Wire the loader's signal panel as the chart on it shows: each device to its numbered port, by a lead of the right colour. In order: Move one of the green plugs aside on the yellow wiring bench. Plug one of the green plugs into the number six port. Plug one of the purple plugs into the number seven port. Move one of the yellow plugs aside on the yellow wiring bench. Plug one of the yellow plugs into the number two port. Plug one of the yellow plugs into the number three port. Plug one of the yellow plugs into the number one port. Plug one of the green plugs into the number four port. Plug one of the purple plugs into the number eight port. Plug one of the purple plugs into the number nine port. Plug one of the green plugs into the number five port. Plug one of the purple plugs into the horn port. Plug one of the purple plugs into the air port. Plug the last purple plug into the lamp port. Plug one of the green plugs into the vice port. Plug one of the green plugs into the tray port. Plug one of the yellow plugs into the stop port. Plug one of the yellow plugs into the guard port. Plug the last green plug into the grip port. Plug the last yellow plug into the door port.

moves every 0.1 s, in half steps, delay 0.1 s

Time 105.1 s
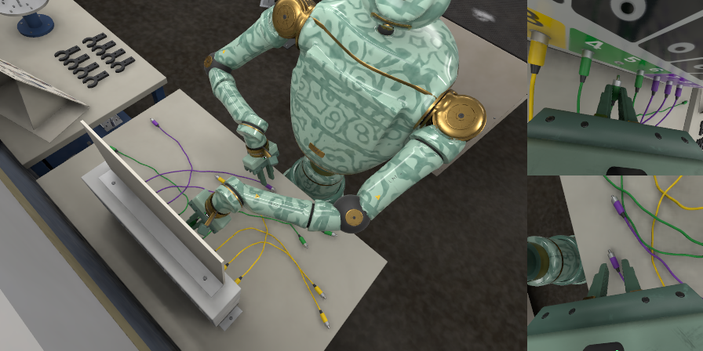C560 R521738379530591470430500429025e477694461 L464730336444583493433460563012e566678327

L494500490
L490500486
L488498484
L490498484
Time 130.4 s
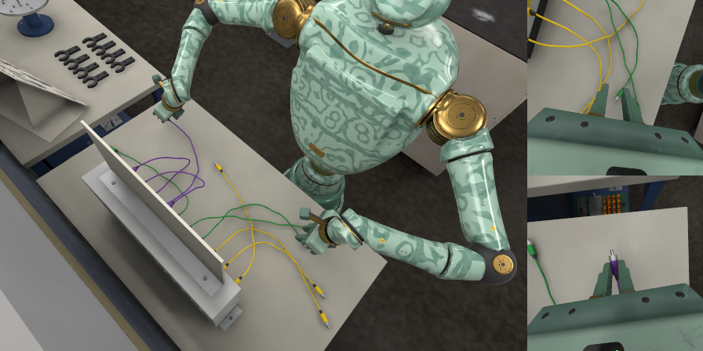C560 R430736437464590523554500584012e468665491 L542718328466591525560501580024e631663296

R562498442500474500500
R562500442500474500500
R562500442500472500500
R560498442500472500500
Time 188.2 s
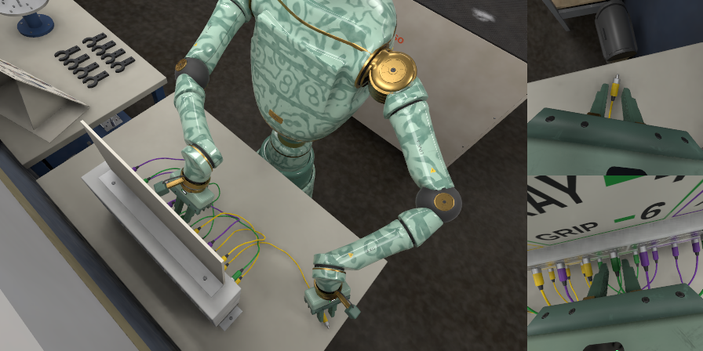C560 R461704331472591468426500567025e463665419 L561743276516591460407500464025e610660328

R526472550500496500500 L502520498
R520486570500490500500 L500512502500500502475
R500496590502482500500e438532566 L500504502
R478502602502476500500
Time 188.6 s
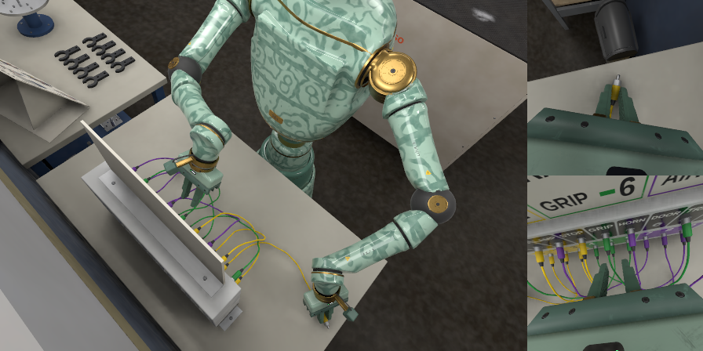C560 R465700343473590466422501563025e456669425 L561747275515591460407500464013e608662328

R462504604502472498500 L502488502
R454502602504470498500 L502474502
R450502598504468500500 L506456508
R448502600502468500500 L516446516500502498500
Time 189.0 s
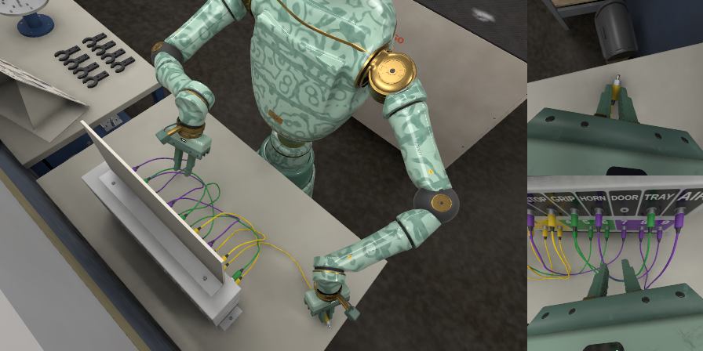C560 R456700365481590462411500545025e441675445 L562744276515591461407500464013e610661328

R448502600502468498500 L530458532500506500500
R448502600502468498500e472504620 L542478548500508500500
R448502598502468500500e482500620 L548492564500512500500
R448504600502468500500e486490622 L546498574502516500500
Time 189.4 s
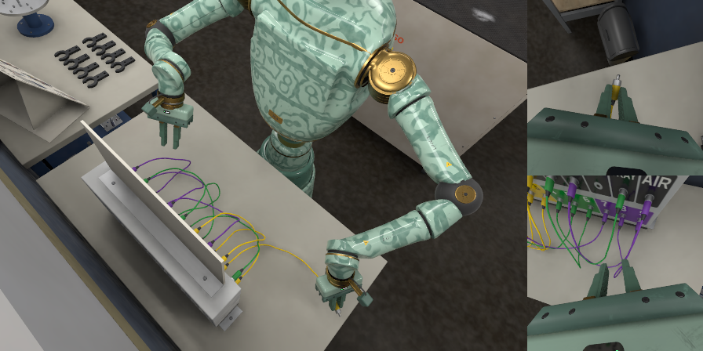C560 R445700387491591458402501522025e432676471 L569736284513590459405500469013e620655331

R448504598502468500500e494480620 L532500580502518500500
R448508596502468500500e502474616 L510500582502518500500
R452518590502472500500e510474606 L484500578502518500500
R460530578500476498500 L462502572502518500500
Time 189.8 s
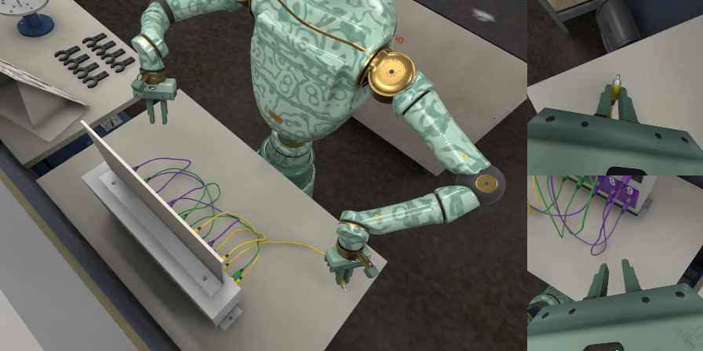C560 R434701407500591458400500498025e430673497 L573736301507591458402500482013e631650336

R474536550500484500500 L446500562502518500500
R486536526502492500500 L438500556504518500500
R494526510 L436500556504518500500
R498512502500500500500 L436500556504518500500e456524482
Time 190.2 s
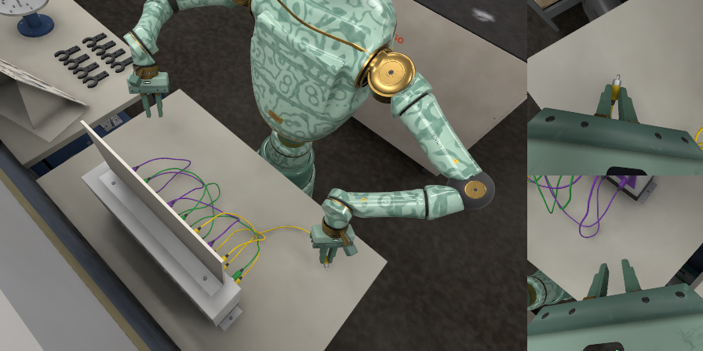C560 R429709417505591458401500488025e433670510 L561736315502591459400500495013e627654334

R500504502 L436492556504518500500
L436482554504518500500
L436466556504518500500
L436448556504518500500
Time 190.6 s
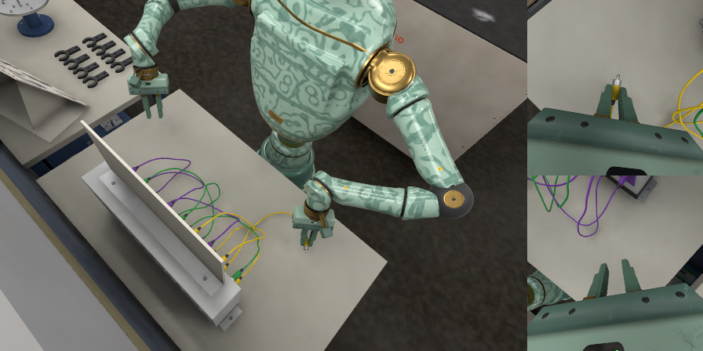C560 R429710417505591458401500488025e434671511 L547734327496592462400500509013e617659330

L436428558504518500500
L438414556502518498500
L438408556502518498500e416474476
L436410558502518500500e408466478
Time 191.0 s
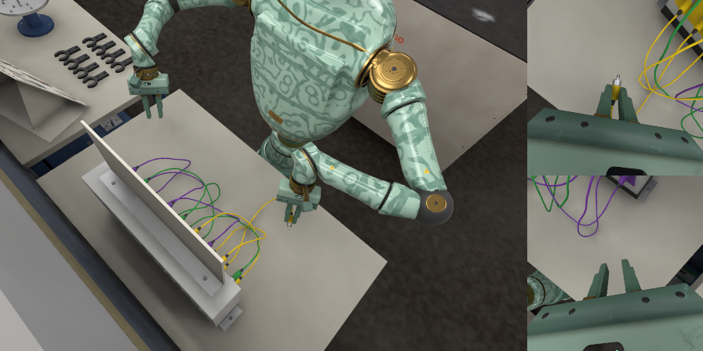C560 R429710417505591458401500488025e434671511 L534717339491593464403500523013e605660326

R500500500 L436426558500518500500e402464484
L438444558500518500500e402468492
L438464558500518500500e404478500
L440480558500518500500e408490510
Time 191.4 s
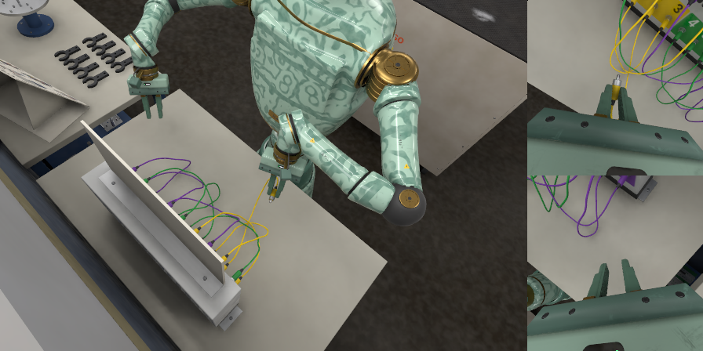C560 R429710417505591458401500488025e434671511 L520702352487593466407500537013e584652323

L440492558498518500500
L438498556498518502500
L432500550498518504500
L422500540498518504500e430518530
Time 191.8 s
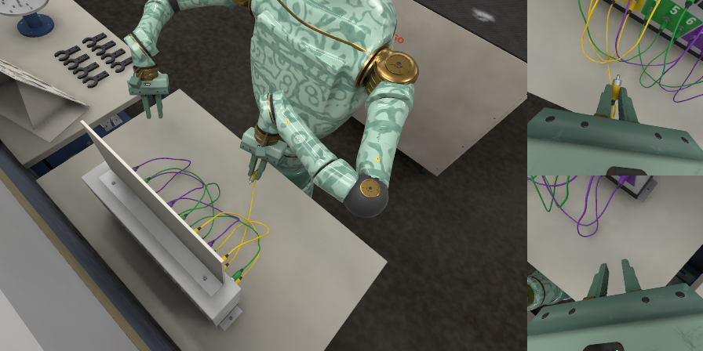C560 R429710417505591458401500488025e434671511 L506701364482592466413501549013e564650326

L410500528498520504500e438526534
L400498518498520504500e444530536
L392498506498518504500e448532540
L386500500498518504500e450534542
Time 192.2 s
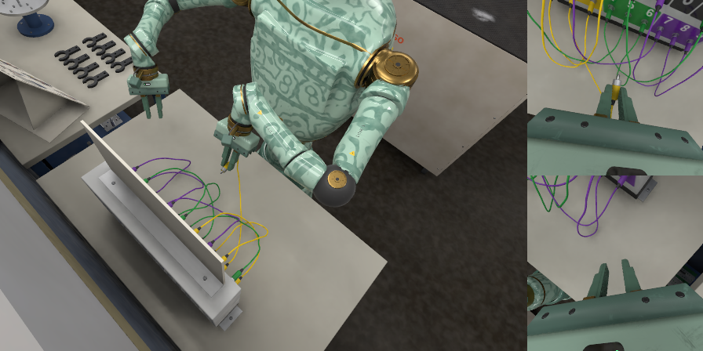C560 R429710417505591458401500488025e434671511 L485701370476592468420501561013e549655333

L386500492498514504500
L392500484498510504500
L402500474
L416502464
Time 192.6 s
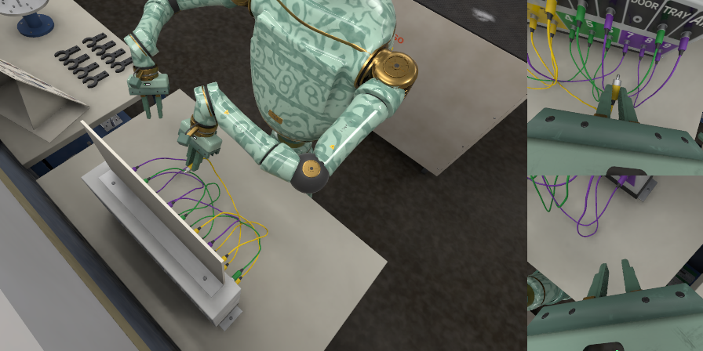C560 R428710417505591458401500488025e434671511 L461701368473591469426501567013e537660343

L430510456498502504500
L446518452
L462524458500500504500
L474524468
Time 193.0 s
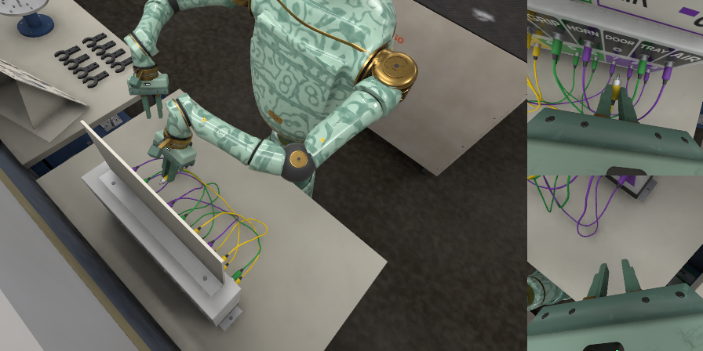C560 R428710417505591458401500488025e434671511 L447704359472591469427501568013e530660350

L486516480
L494508490
hold
hold
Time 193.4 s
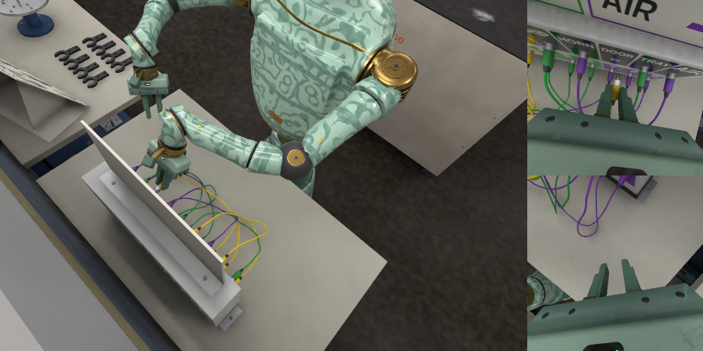C560 R428710417505591458401500488025e434671511 L444707355471591469427500568013e529662352

hold
hold
L500498490
L500498482
L498498478500502500500
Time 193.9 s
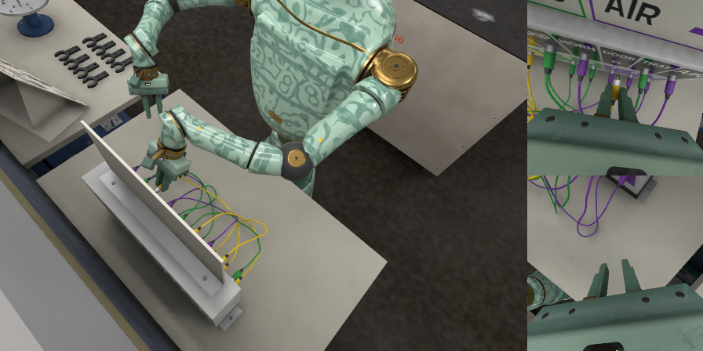C560 R428710417505591458401500488025e434671511 L444707354471591469426500568013e529662352

L494498476
L492498480
L490498486
L486498486
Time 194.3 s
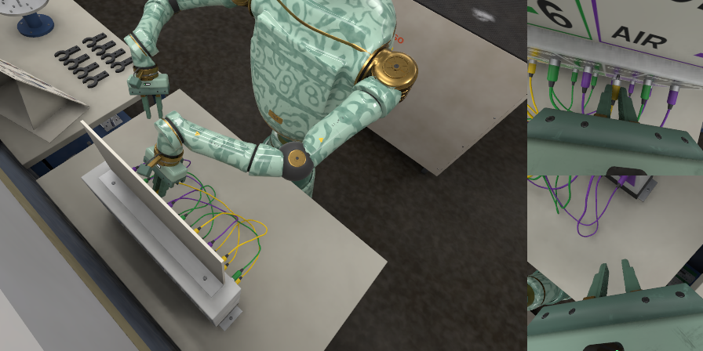C560 R428710417505591458401500488025e434671511 L442707350471591469427500568013e529661351

L484498480
L484498480498500502500
L484500480
L488498484
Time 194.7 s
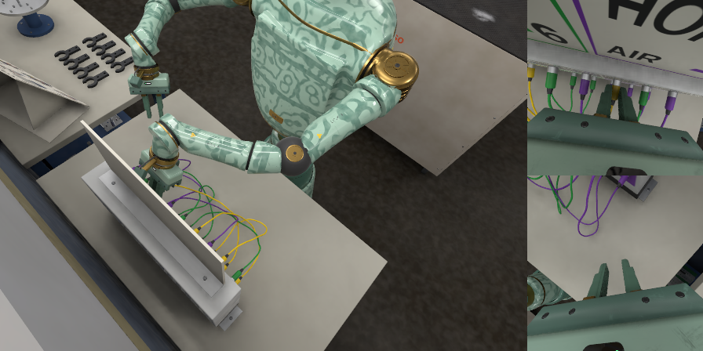C560 R429710417505591458401500488025e434671511 L440707348472591471427500569013e527660353

L490498486
R496502496 L496498492
L502498498
L502498500
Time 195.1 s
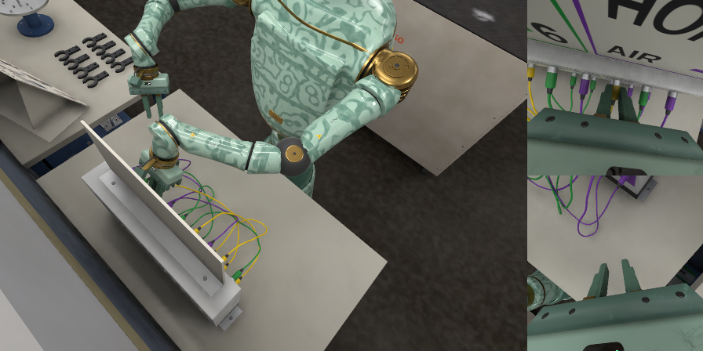C560 R429710417505591458401500488025e434671511 L440707348472591470427500568013e527660353

hold
hold
hold
L502498498498500500512
hold
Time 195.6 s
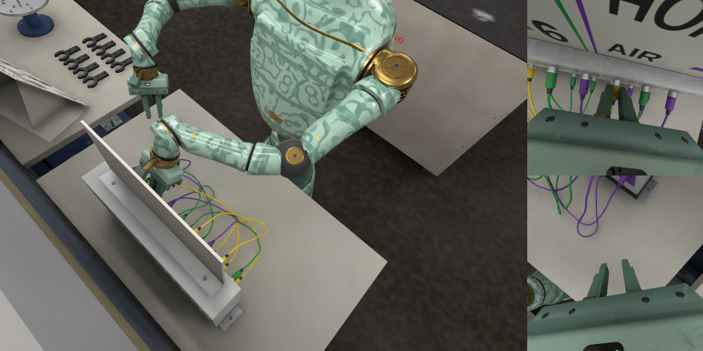C560 R428710417505591458401500488025e434671511 L440707348471591469427500569013e528661353

L502498500
hold
hold
L502490504
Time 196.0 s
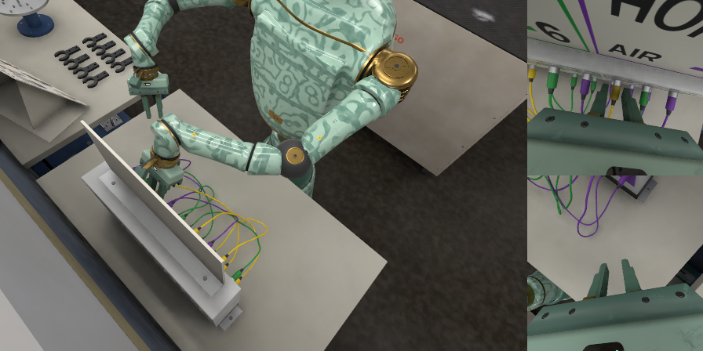C560 R429710417505591458401500488025e434671511 L441707348471590469427500569025e528660353

L506478508
L516466516
L528460528
L544464548504500498500
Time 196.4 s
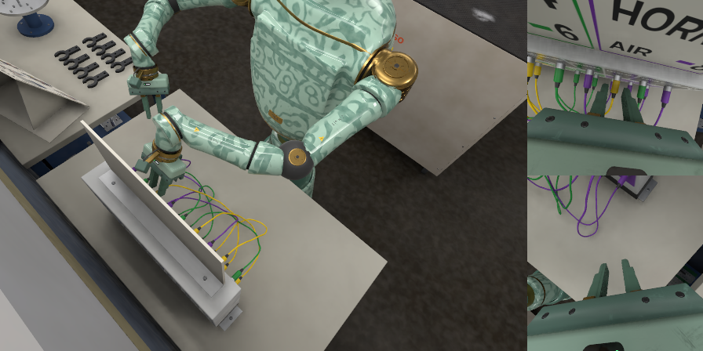C560 R428710417505591458401500488025e434671511 L443702350471590469427500569025e529659351

L560470564506500494500
L574470578510498490500e514480478
L582470588514498486500
L582480586516498482500
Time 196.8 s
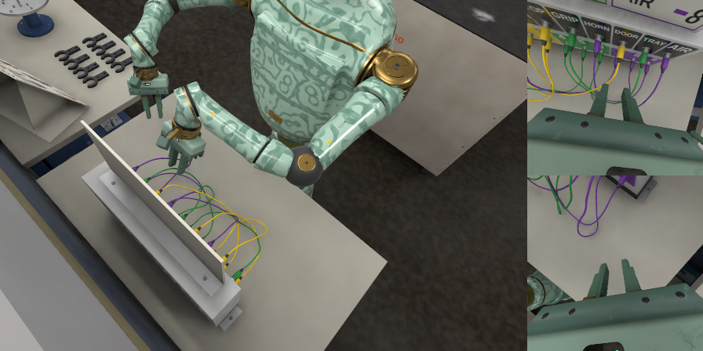C560 R428710417505591458401500488025e434671511 L457695365474593473427499568025e533657346

L574492578516500482500
L554498558514500486500
L536500538510498490500
L518500518
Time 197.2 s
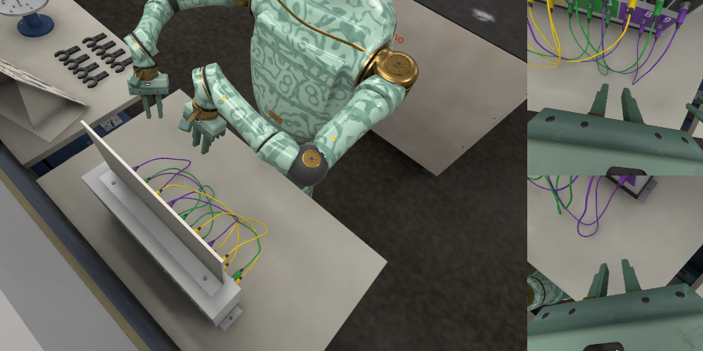C560 R429710417505591458401500488025e434671511 L470693380484597483427500568025e534651343

L506500508
hold
hold
hold
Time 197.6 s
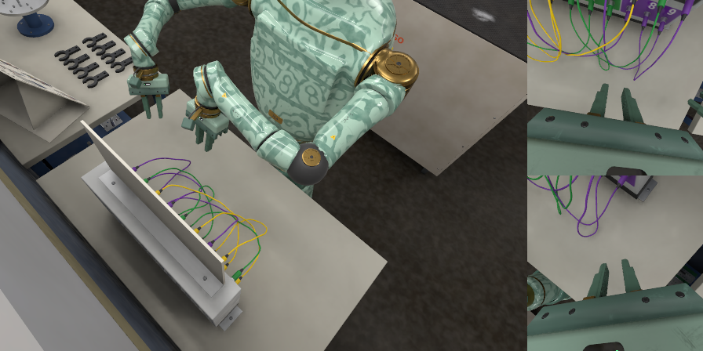C560 R429710417505591458401500488025e434671511 L471693381485598484426500568025e534650343

hold
hold
hold
hold
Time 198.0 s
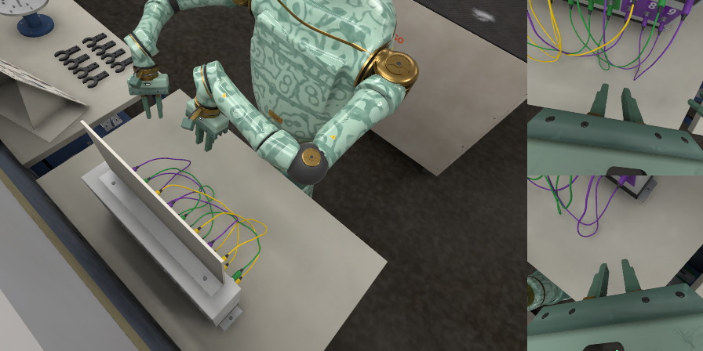C560 R429710417505591458401500488025e434671511 L471693381485598484426500568025e534650343

hold
hold
hold
hold
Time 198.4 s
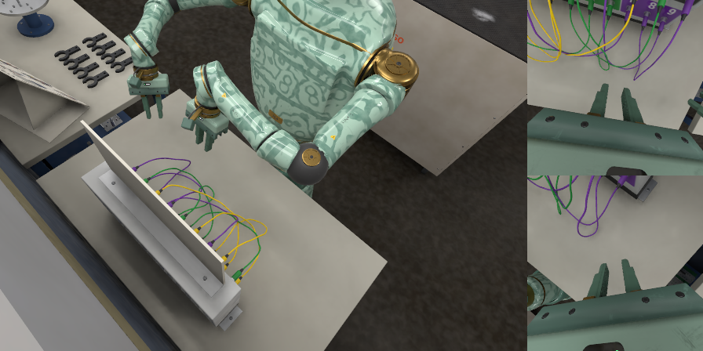C560 R429710417505591458401500488025e434671511 L471693381485598484426500568025e534650343

done
